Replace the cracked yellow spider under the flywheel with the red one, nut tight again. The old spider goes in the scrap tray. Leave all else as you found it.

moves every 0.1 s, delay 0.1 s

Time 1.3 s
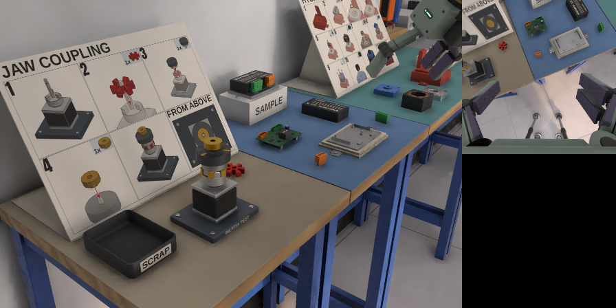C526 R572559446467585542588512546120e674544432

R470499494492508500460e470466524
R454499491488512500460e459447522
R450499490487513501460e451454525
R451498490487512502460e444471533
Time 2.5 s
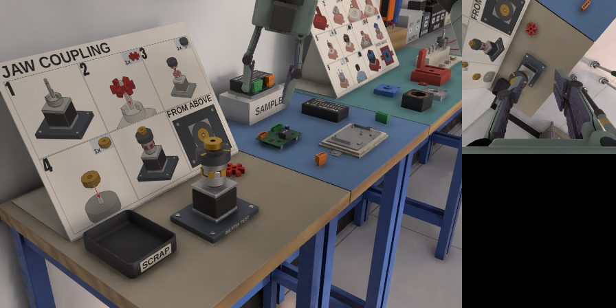C526 R515559434485598509597517484052e604527469

R456508491494514492500e441505496
R462508492494512493500e453500492
R472506494496509494500e467498491
R484504497498505497500
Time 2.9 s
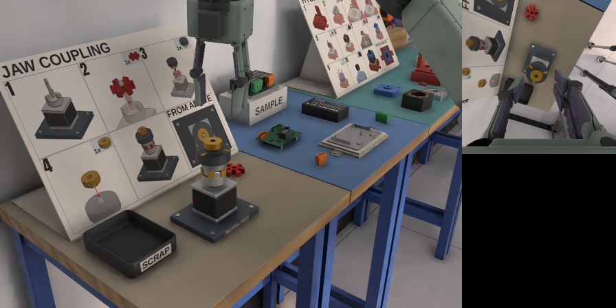C526 R497563430498600501593502464052e579527467

R493502499499502499500
hold
hold
R501507500500507501497
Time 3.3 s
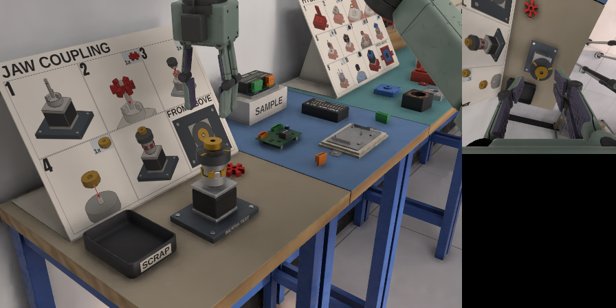C526 R494563429500600500592500461052e573527465

R502515499500514500500
R503519498500517500500
R503519498500518500500
R502519499500514500500
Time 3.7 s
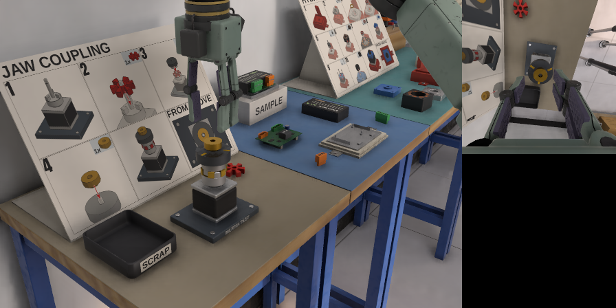C526 R495570429500600500582500443049e575527466

R501518499500509500500
R501516499
R501513499
R500507500
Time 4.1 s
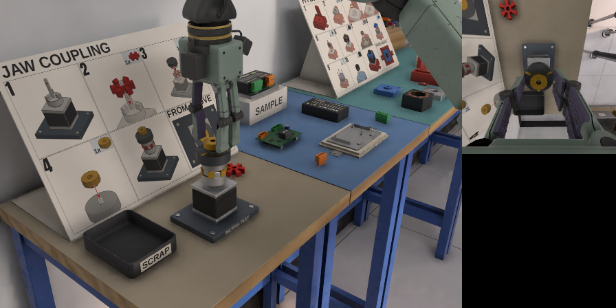C526 R496577428500600500575500434049e577527467

hold
hold
R500500500500500500470
hold
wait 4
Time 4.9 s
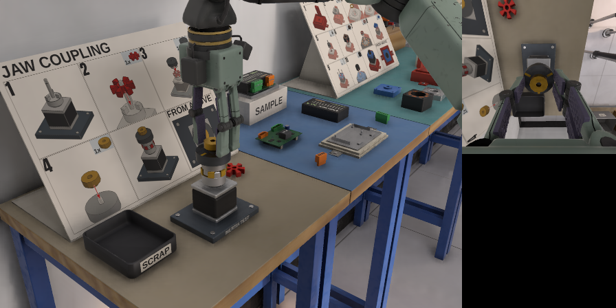C526 R496579429500600500575500434049e577528467

hold
hold
hold
hold
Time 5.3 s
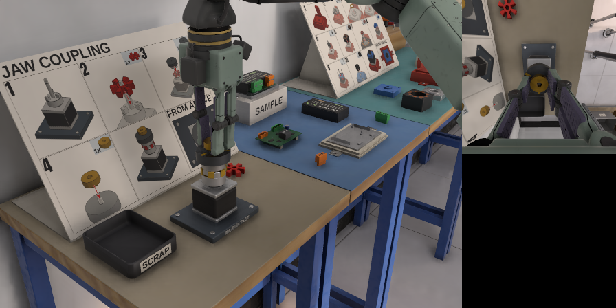C526 R495579429500600500575500434029e577528467

hold
hold
R501500500500497500500
R500500500500478500500e496513506
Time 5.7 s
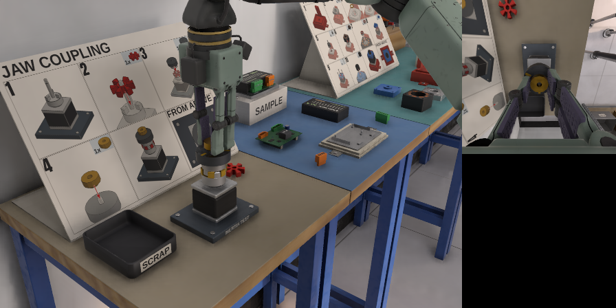C526 R495579429500600500575500434028e577528467

R500500500500457500500
R501500500499448500500
R501500500500446500500
R501500500500447500500
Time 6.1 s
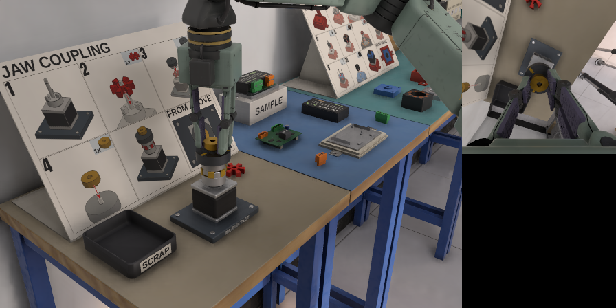C526 R495579429500600500598500481028e574535470

R501499500500448500500
R501499500500447500500e497507502
R501499500500448500500
R501499501500446500500e501499500
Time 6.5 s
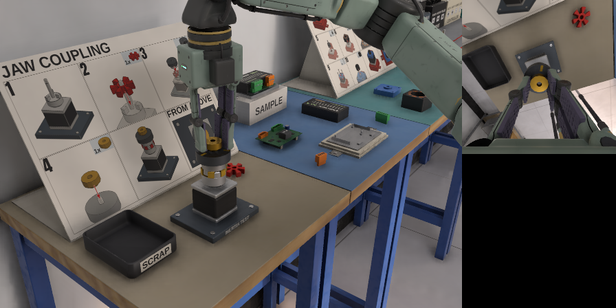C526 R495579428500600500582500557028e572541471

R501499501500446500500
R501499501500448500500e502497499
R501499501500447500500
R501499501500448500500e502496499
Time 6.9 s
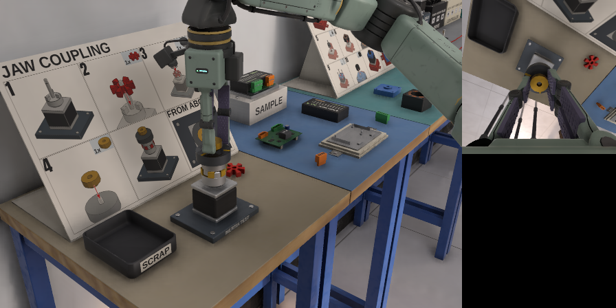C526 R495579428500600500514500599028e571541471

R501499501500447500500
R501499501500447500500e501499500
R501498501500448500500e501498500
R501498501500447500500e502497500
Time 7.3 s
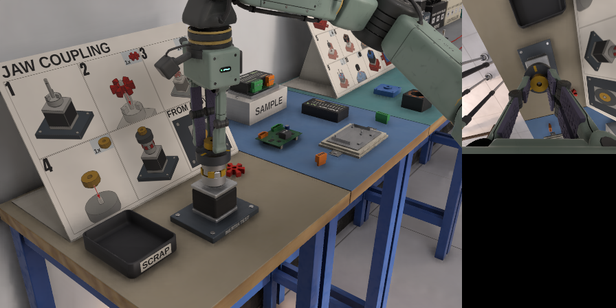C526 R495579428500600500439500580028e571542471

R501498501500447500500e500499500
R501498501500446500500e501497499
R500498501500447500500e499499499
R500498501500447500500e498503500
